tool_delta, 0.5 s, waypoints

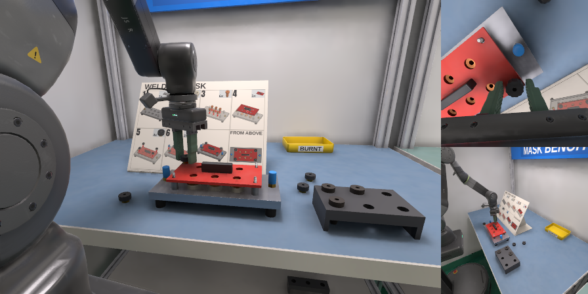R -89 179 537, 0 100 -1, -77 0 64, 35. Base. Camera 265, 0 28 96, 100 2 0

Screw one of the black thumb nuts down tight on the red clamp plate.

R500500500499500477465 B500500500
